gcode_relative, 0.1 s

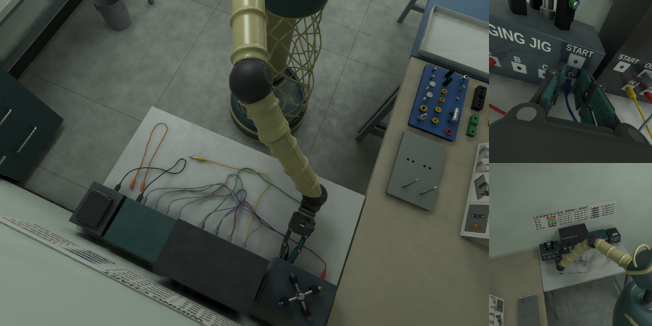R 1005 -400 66, 67 -67 -33, -71 -71 0, 27. Base. Camera 983 -580 1175, -30 13 -95, 34 94 2

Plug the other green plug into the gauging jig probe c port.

G91 G1 X-2.6 Y2.6 Z1.5
